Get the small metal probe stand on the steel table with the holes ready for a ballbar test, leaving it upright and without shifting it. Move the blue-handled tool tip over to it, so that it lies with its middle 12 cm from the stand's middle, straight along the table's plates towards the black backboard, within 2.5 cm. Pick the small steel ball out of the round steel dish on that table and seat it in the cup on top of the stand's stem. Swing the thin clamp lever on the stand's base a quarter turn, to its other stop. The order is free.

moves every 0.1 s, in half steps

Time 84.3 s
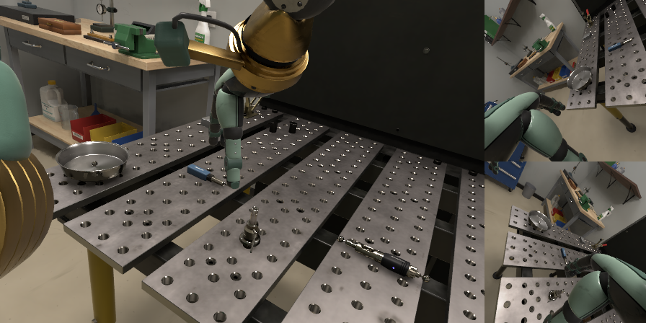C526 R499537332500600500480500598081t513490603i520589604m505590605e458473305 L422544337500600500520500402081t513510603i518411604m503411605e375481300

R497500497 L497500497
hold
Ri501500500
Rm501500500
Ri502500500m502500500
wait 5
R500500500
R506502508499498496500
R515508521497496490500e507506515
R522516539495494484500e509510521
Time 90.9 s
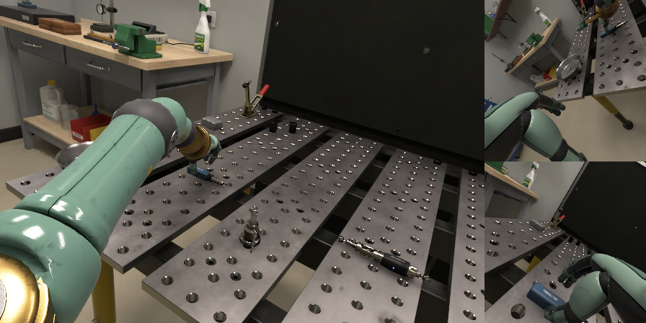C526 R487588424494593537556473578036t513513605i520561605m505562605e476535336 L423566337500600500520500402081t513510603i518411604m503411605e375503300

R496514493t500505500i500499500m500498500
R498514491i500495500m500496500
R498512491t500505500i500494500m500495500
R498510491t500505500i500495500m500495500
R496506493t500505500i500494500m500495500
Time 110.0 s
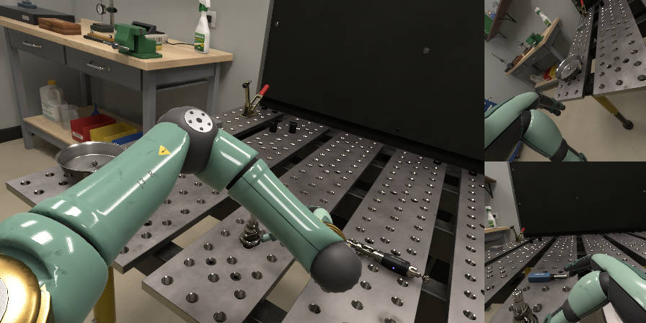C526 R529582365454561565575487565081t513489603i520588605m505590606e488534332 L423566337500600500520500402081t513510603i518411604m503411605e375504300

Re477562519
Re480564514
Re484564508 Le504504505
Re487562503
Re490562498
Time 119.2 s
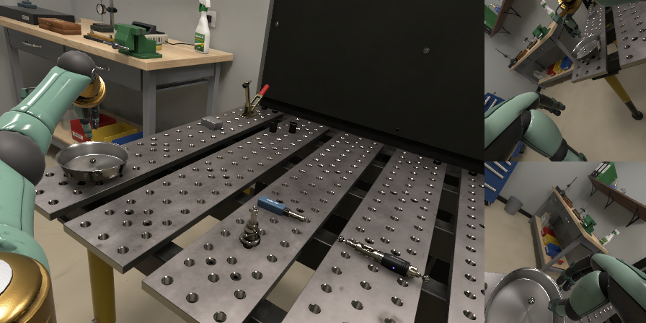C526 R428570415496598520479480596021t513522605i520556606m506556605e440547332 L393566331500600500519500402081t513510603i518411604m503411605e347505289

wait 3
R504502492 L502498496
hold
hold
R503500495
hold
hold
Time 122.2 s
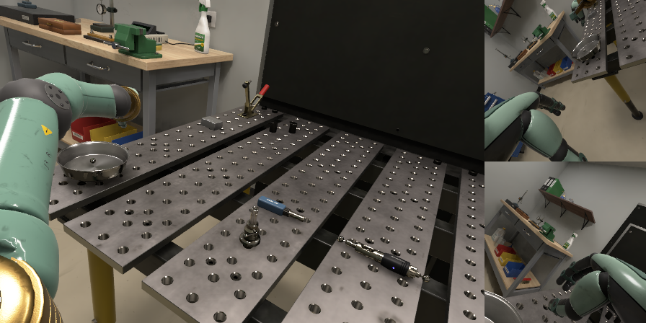C526 R441567430483583553508447585022t513522605i520556606m506556605e448532333 L393566330500600500520500402081t513510603i518411604m503411605e347505289

R481504492499516514500e517498505
R486506489494518515500e518498506
R486508483489518514500e517498505
R484508477482516512500e514500504
R483506473479512512500e514500504
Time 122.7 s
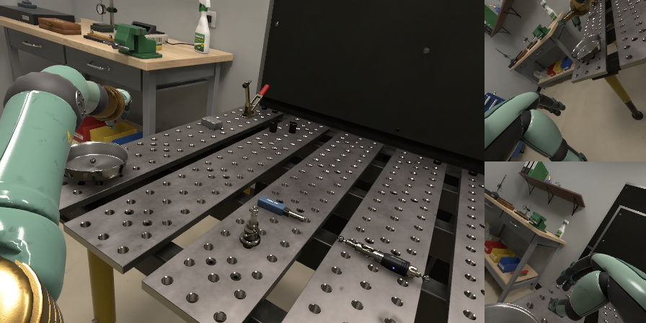C526 R437569428482585550528456585022t513522605i520556606m506556605e452530334 L393566330500600500520500402081t513510603i518411604m503411605e347505289

R480506470477506513500e515500503
R476502468479502512500e513500503
R476498468478500511500
R479496468479498509500
R480496470482496510500
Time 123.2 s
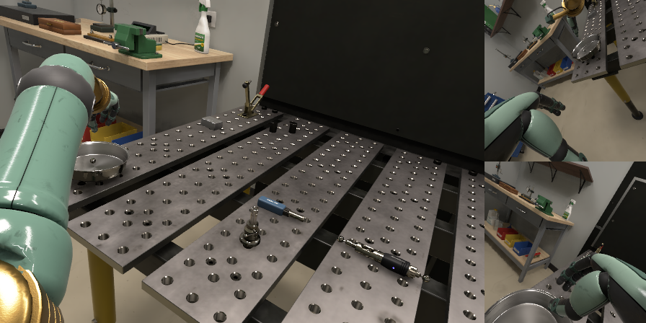C526 R430569421474591532534478591022t513522605i520556606m506556605e455528333 L393566330500600500520500402081t513510603i518411604m503411605e347505289

R484496474486496509500
R488496479489496506500
R492496484493496504500
R496498488
hold
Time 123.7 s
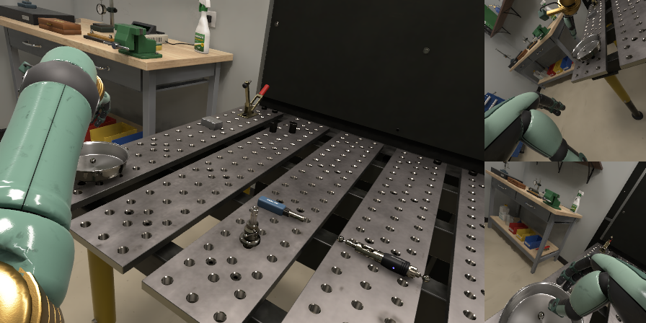C526 R427568417468592523532488594022t513522605i520556606m506556605e456527333 L393566330500600500520500402081t513510603i518411604m503411605e347505289

hold
R500520497
R500542500
R500556503
R498560504
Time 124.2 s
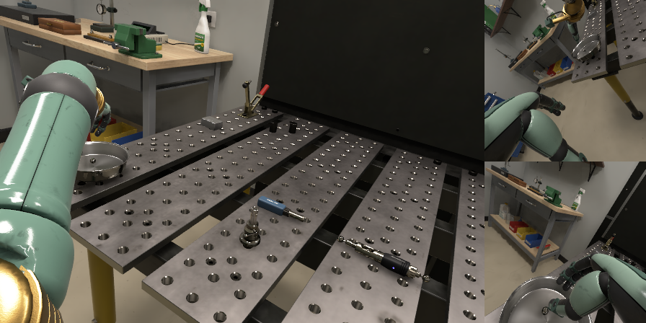C526 R426576418468592523532488594022t513522605i520556606m506556605e455531335 L393566330500600500520500402081t513510603i518411604m503411605e347505289

R498552501503500500500
R500540497
R502532493
R501528492
R501520492
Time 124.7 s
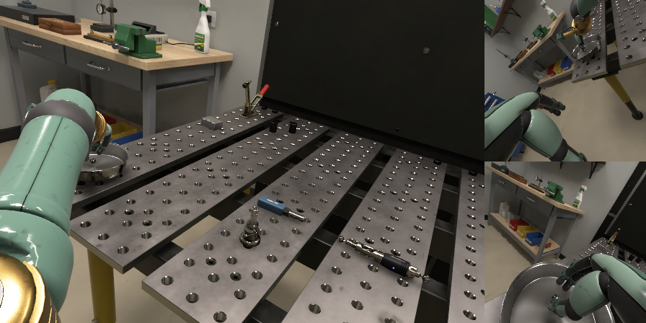C526 R426587420468592524532487594022t513522605i520556606m506556605e453538336 L393566330500600500520500402081t513510603i518411604m503411605e347505289

R502514493
R502510493
R501506492
R502504490
hold
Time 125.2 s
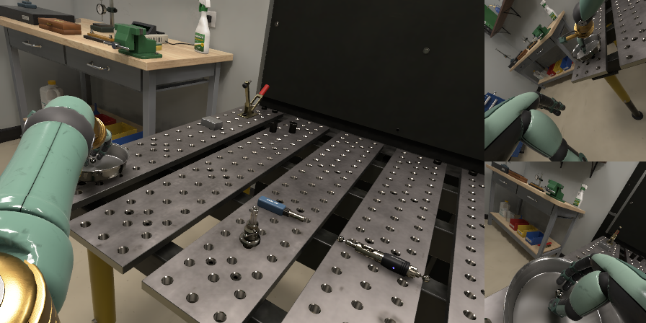C526 R426590419468592524532487594021t513522605i520556606m506556605e453540336 L393566330500600500520500402081t513510603i518411604m503411605e347505289

R502500490497498497500
R501500489498496494500
R500500484496496493500
R499500483495494491500
R499500483495494491500t499499500
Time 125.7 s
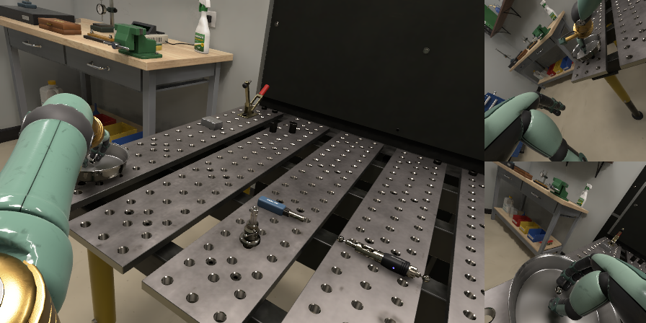C526 R425590418473594520528488595021t513523604i520556606m506556605e453539336 L393566330500600500520500402081t513510603i518411604m503411605e347505289

R500500482495494491500t499501500i500498500m500499500
R500500482495494491500t500505499i499496499m500497499
R499500483497494490500t500506499i499496499
R499500483497494490500t499500500i500500499m500499500
R499498483495494491500t499498501i500502501
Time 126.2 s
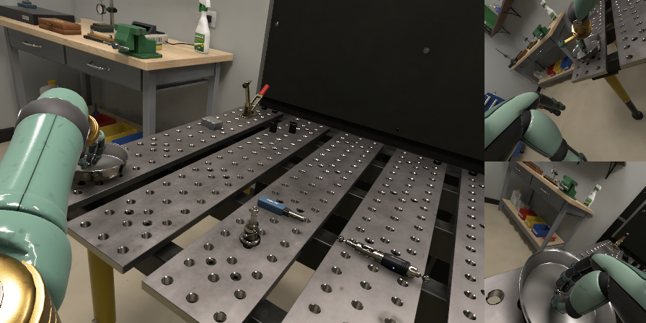C526 R425590415481597515522490597013t513528604i520552605m506554605e452537335 L393566330500600500520500402081t513510603i518411604m503411605e347505289

R500498484496496493500i500502501
R500500487498496494500
Rt500499500
hold
R502500493t500498500
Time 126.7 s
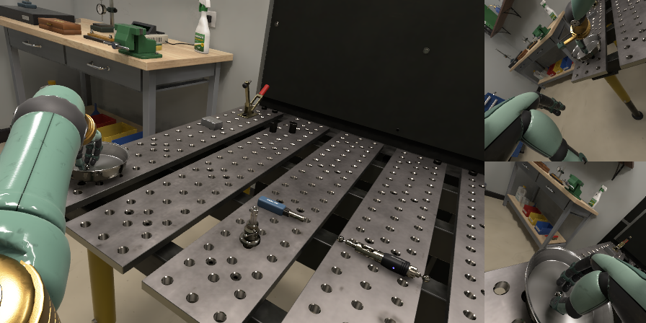C526 R425590413484598512518491598016t512526604i520555606m506554605e451537335 L393566330500600500520500402081t513510603i518411604m503411605e347505289

hold
hold
hold
Rt501498500
hold
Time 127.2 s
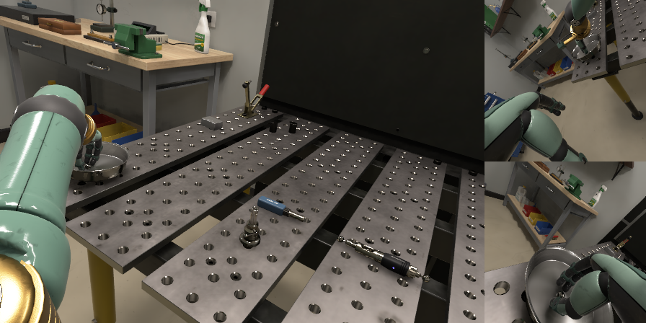C526 R425590413484598512518491598017t513524604i520555606m506554605e451537335 L393566330500600500520500402081t513510603i518411604m503411605e347505289

hold
hold
hold
Rt500500501
hold
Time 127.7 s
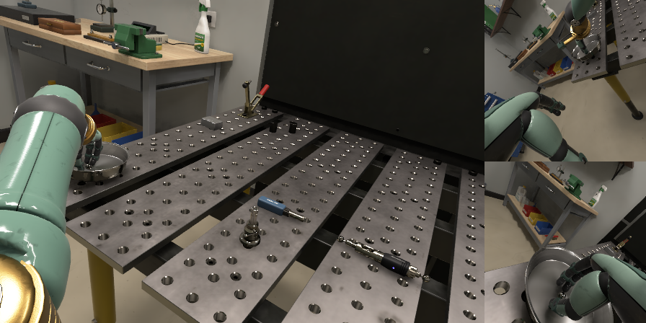C526 R425590413484598512518491598018t513524604i520555606m506554605e451537335 L393566330500600500520500402081t513510603i518411604m503411605e347505289

hold
hold
Rt499500500
hold
hold
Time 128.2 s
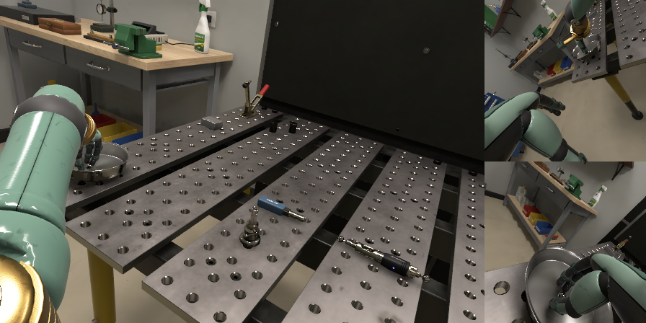C526 R425590413484598512518491598018t513524605i520555606m506554605e451537335 L393566330500600500520500402081t513510603i518411604m503411605e347505289

hold
hold
hold
hold
hold
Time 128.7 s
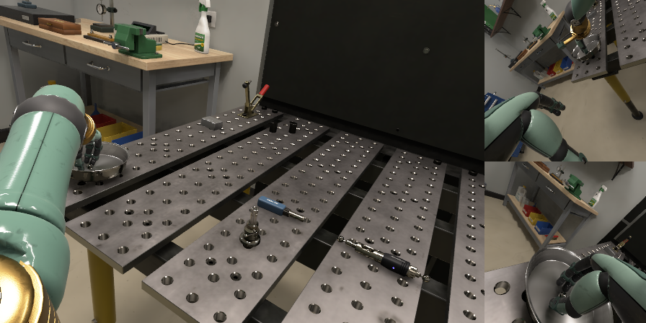C526 R425590413484598512518491598018t513524605i520555606m506554605e451537335 L393566330500600500520500402081t513510603i518411604m503411605e347505289

Rt499500499
hold
R503500495500500500500
hold
hold
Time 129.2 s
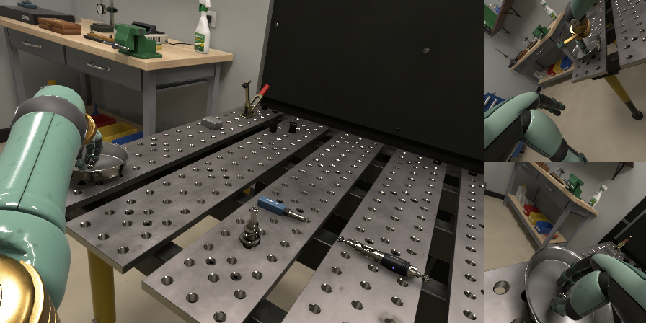C526 R425590413484598512518491598017t512524604i520555606m506554605e451537335 L393566330500600500520500402081t513510603i518411604m503411605e347505289

Rt500499500
hold
Rt500500501
hold
hold
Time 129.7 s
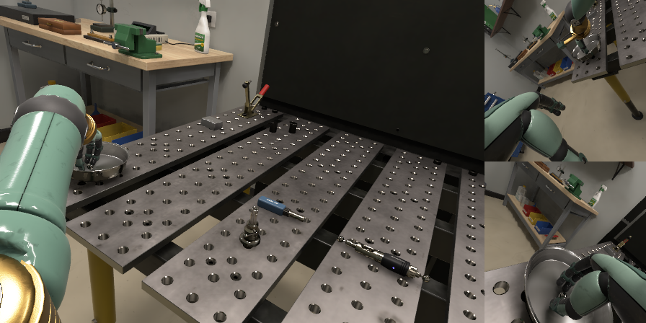C526 R425590413484598512518491598018t512524605i520555606m506554605e451537335 L393566330500600500520500402081t513510603i518411604m503411605e347505289

Rt501500500
hold
hold
hold
hold
